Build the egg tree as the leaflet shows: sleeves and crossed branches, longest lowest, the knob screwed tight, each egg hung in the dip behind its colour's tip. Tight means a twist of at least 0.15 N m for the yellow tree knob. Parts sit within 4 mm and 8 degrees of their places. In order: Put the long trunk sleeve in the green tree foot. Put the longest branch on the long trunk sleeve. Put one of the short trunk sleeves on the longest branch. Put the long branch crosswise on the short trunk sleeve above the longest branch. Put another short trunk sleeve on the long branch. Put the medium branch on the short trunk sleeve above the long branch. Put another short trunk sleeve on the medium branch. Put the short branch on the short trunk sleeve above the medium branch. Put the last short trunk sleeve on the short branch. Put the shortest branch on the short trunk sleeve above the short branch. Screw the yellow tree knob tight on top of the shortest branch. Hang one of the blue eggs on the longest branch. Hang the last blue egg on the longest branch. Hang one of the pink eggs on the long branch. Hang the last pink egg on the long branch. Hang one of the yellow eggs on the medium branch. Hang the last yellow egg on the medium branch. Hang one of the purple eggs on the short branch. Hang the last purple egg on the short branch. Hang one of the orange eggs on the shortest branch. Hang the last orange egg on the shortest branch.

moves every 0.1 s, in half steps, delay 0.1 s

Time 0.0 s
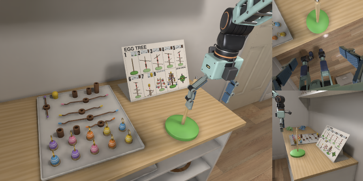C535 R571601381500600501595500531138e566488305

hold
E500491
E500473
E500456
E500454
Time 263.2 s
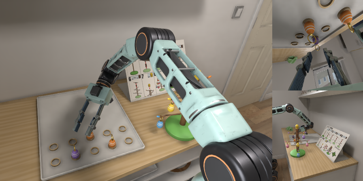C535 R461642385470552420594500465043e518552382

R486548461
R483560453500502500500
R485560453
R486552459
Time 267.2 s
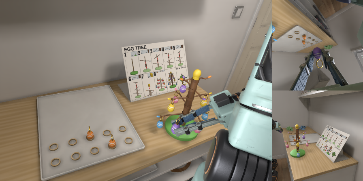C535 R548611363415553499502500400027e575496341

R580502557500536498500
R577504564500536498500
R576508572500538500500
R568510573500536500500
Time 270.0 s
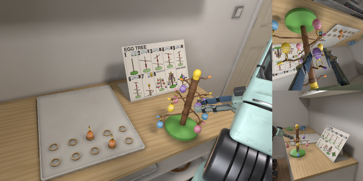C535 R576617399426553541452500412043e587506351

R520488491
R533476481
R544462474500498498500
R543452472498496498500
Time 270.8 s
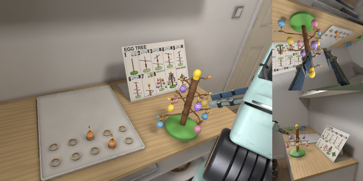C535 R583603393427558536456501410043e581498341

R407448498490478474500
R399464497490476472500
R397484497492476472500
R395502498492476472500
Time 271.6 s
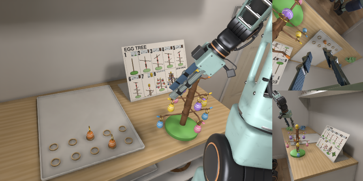C535 R544595392449585508485500401043e556486318

R405554498500480476500
R405554498500480476500
R405554500502482476500
R405554498504482476500
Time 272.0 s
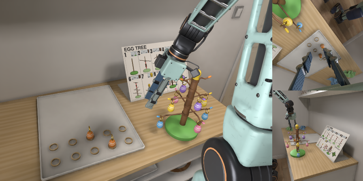C535 R520608392468595499502499400043e550487325

R405554498504482476500
R405554500506482477500
R407554500506480477500e429534544
R405556498508480477500e417540540
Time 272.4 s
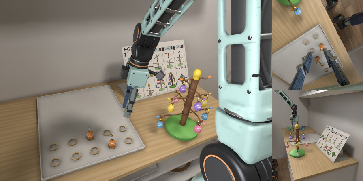C535 R499620392486599497516499401043e537492336

R405556500508482477500
R405554498508482477500
R409554500510482477500
R411552501511482479500
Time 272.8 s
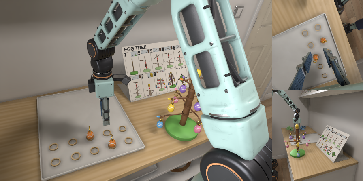C535 R479632392505600500530499405043e517503343

R425542499509484483500
R445530500506488487500
R471518502505494495500
R492506501
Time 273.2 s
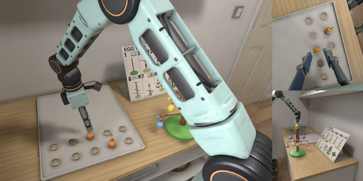C535 R462641392519598507541499409043e499516343

hold
hold
R506522503
R511546506
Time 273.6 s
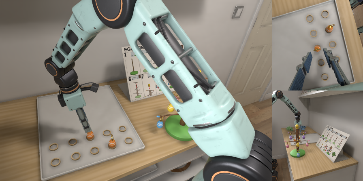C535 R461642392519598509542500409043e498516343

R515558508500502500500
R513556508
R509546507
R507536505
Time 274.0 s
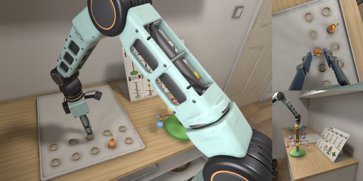C535 R464653394519598508541500409043e495522346

R504518503
R502506500
hold
hold
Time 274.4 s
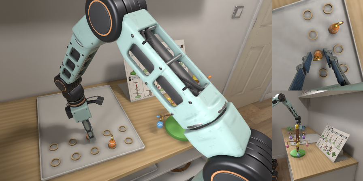C535 R465658395519598509541500409043e493524348

R500500500500500500473
hold
hold
hold
hold
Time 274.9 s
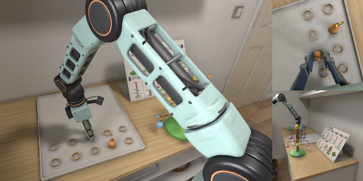C535 R465658395519598509541500409028e493524348

hold
hold
hold
R500470500e514482498
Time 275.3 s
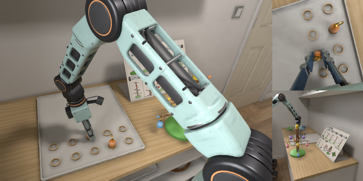C535 R465658395519598509541500409027e493524348

R506440501
R525430506
R545438509498502500500
R569442514498504498500
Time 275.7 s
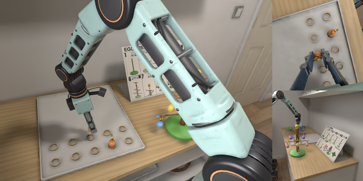C535 R468646395518598509541501409027e498518346

R586446519500506498500
R594448520500506500500
R594448520
R594448518498504498500
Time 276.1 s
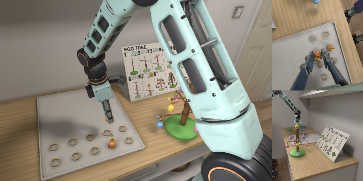C535 R487634399518598508537501407027e511507343

R594448518498506498500
R594448520500506498500
R594450520500506498500
R592450520
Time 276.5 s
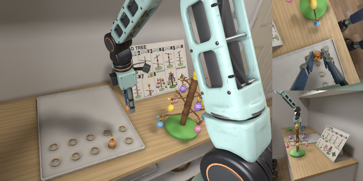C535 R507623403519598507534501406027e524498340

R594448520498504498500
R594448518500506498500
R592450520500506500500
R592450520500506500500
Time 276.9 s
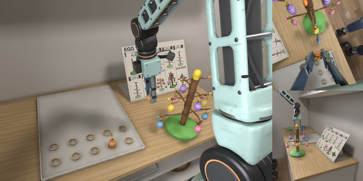C535 R528612407519598507531500405027e534493335

R586452517
R573460515500504498500
R553472512
R529486508
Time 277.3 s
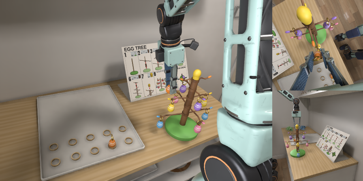C535 R545602410519598506527500404027e542490331

hold
hold
hold
R517504505500504500500
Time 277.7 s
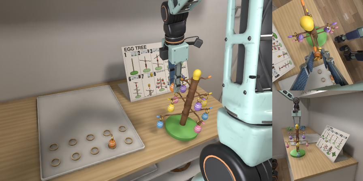C535 R547601411520598506527500404027e543490331

R535508511500506500500
R543512513
R539516512
R529516508
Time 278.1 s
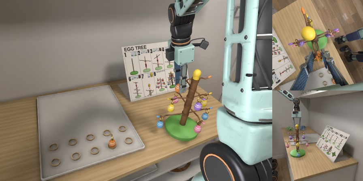C535 R555603413520598505525500403027e543490333

R519514505
R510508501
hold
hold
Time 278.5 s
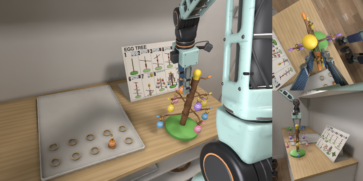C535 R558605414520598505525500403027e544491335

R500502500500500500517
hold
R500500502
hold
R500498500
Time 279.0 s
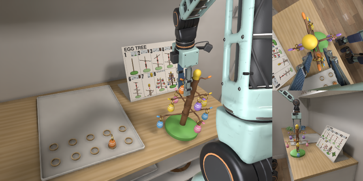C535 R558606414520598505525500403044e544491335

hold
R498494500
R496478499
R492462499
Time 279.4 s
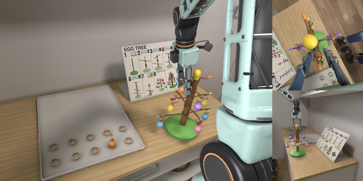C535 R558604414520598505525500403044e544491335

R488456496500500502500
R481458493
R471482490497498506500
R460512484497496510500
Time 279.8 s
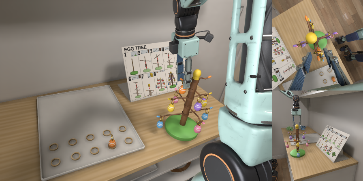C535 R555596412519598506525501403044e545489330

R447538478494496515500
R431552471493494519500
R424562466493494521500
R420562466495494521500
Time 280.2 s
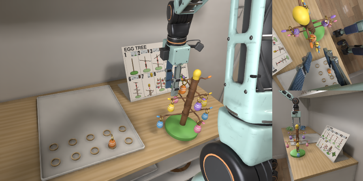C535 R542605407507600502529500404044e544489331

R420560466495494521500
R420562466492492523500e499512530
R420562466490492523500
R422562466490494523500
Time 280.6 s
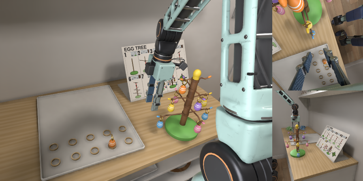C535 R524618400491600496534500406044e543491336

R420560466492494523500
R422560466493494521500
R426558469493494521500
R428556471493494521500
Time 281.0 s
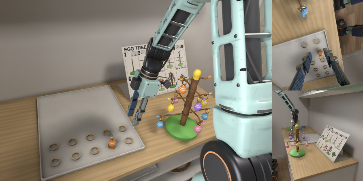C535 R507632393477597489539499408044e541496345

R441546475493494517500
R456532481494496513500
R477516490
hold
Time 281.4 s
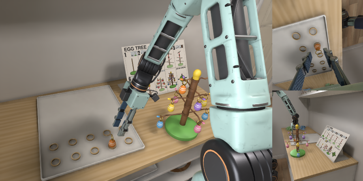C535 R496640388467593484542499409044e540503355

hold
hold
R490524497500502500500
R483550491
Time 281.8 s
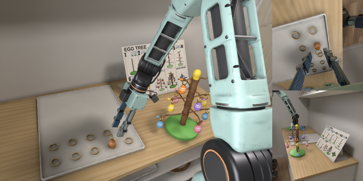C535 R495641388466593484542500409044e540503356

R479562489500502500500
R479562491502504502500
R483552491
R489538492500502500500
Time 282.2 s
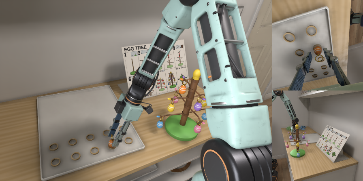C535 R491653386466593485540500408044e538511364

R494520497
hold
hold
hold
R500500500500500500472
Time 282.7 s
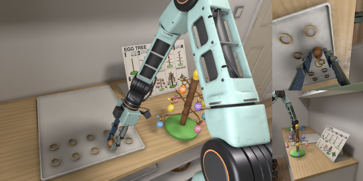C535 R490659385466593485539500408044e537514367

hold
hold
hold
hold
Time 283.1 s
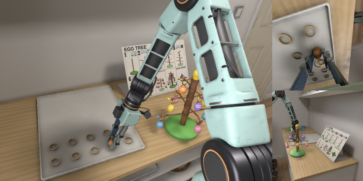C535 R490658385466593485540500408028e537514367

hold
hold
hold
R500470500
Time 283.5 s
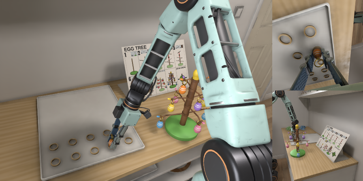C535 R490658385466593485540500408027e537514367

R506438501
R528420504
R551420508500502500500
R571422513
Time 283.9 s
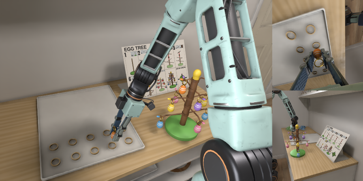C535 R493645386465593486539501408027e539506359

R579428512498502500500
R583428515
R585428513498502500500
R587428513
